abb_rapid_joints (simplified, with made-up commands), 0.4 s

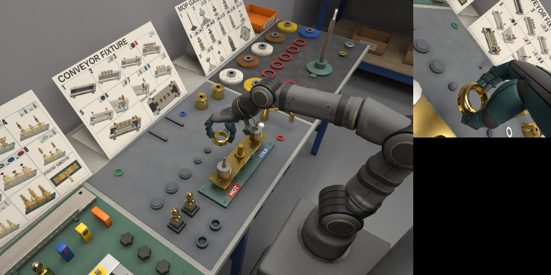R joints -21 -20 -21 117 0 44 -12, 425 7 128, 1 0 -100, 98 18 1, 45, tips 12 11 104, 20 69 105, 6 68 105. Torso joints 353. Base. Camera 85 541 779, 41 -56 -72, -81 -59 -1
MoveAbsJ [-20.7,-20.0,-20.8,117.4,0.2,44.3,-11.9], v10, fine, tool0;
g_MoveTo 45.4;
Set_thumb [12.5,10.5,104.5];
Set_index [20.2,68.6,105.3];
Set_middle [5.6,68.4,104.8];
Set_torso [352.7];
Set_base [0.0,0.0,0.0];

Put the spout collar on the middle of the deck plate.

MoveAbsJ [-17.3,-32.9,-21.2,126.7,-3.3,48.2,-13.5], v200, fine, tool0;
g_MoveTo 30.9;
Set_thumb [13.4,30.2,100.6];
Set_index [19.0,58.2,104.0];
Set_middle [5.5,59.0,103.0];
Set_base [0.1,0.0,0.0];
